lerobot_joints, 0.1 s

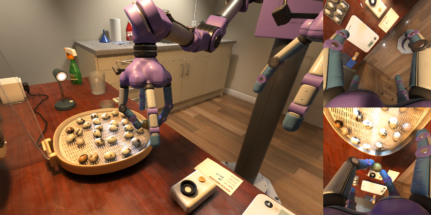R joints 50 12 53 57 -120 -95, 766 -365 148, 14 12 -98, -64 77 0, 31, tips 0 -25 179, 132 0 168, 0 25 179, -132 0 168. L joints 68 -23 39 45 -139 135, 737 -14 287, 0 0 -100, -45 -90 0, 195, tips 0 110 179, 110 0 179, 0 -110 179, -110 0 179. Camera 1136 -135 420, -80 -40 -45, -47 88 4
{"right_j1.pos": 50.0, "right_j2.pos": 12.5, "right_j3.pos": 53.3, "right_j4.pos": 56.6, "right_j5.pos": -119.5, "right_j6.pos": -95.4, "right_grip.pos": 16, "right_thumb_x.pos": 0.0, "right_thumb_y.pos": -24.7, "right_thumb_z.pos": 178.7, "right_index_x.pos": 131.7, "right_index_y.pos": 0.0, "right_index_z.pos": 168.4, "right_middle_x.pos": -0.1, "right_middle_y.pos": 25.5, "right_middle_z.pos": 179.1, "right_ring_x.pos": -131.7, "right_ring_y.pos": 0.0, "right_ring_z.pos": 168.4, "left_j1.pos": 68.0, "left_j2.pos": -22.8, "left_j3.pos": 39.2, "left_j4.pos": 44.6, "left_j5.pos": -139.3, "left_j6.pos": 135.5, "left_grip.pos": 100, "left_thumb_x.pos": 0.0, "left_thumb_y.pos": 109.8, "left_thumb_z.pos": 178.8, "left_index_x.pos": 109.9, "left_index_y.pos": 0.0, "left_index_z.pos": 178.8, "left_middle_x.pos": 0.0, "left_middle_y.pos": -109.9, "left_middle_z.pos": 178.8, "left_ring_x.pos": -109.9, "left_ring_y.pos": 0.0, "left_ring_z.pos": 178.8}

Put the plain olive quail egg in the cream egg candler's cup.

{"right_j1.pos": 49.4, "right_j2.pos": 9.8, "right_j3.pos": 54.2, "right_j4.pos": 53.5, "right_j5.pos": -116.2, "right_j6.pos": -92.6, "right_grip.pos": 8, "right_thumb_x.pos": 0.0, "right_thumb_y.pos": -21.1, "right_thumb_z.pos": 177.1, "right_index_x.pos": 131.4, "right_index_y.pos": 0.0, "right_index_z.pos": 168.7, "right_middle_x.pos": 0.0, "right_middle_y.pos": 18.9, "right_middle_z.pos": 176.4, "right_ring_x.pos": -131.4, "right_ring_y.pos": 0.0, "right_ring_z.pos": 168.7, "left_j1.pos": 67.9, "left_j2.pos": -22.8, "left_j3.pos": 39.2, "left_j4.pos": 44.6, "left_j5.pos": -139.3, "left_j6.pos": 135.4, "left_grip.pos": 100, "left_thumb_x.pos": 0.0, "left_thumb_y.pos": 109.8, "left_thumb_z.pos": 178.8, "left_index_x.pos": 109.9, "left_index_y.pos": 0.0, "left_index_z.pos": 178.8, "left_middle_x.pos": 0.0, "left_middle_y.pos": -109.9, "left_middle_z.pos": 178.8, "left_ring_x.pos": -109.9, "left_ring_y.pos": 0.0, "left_ring_z.pos": 178.8}
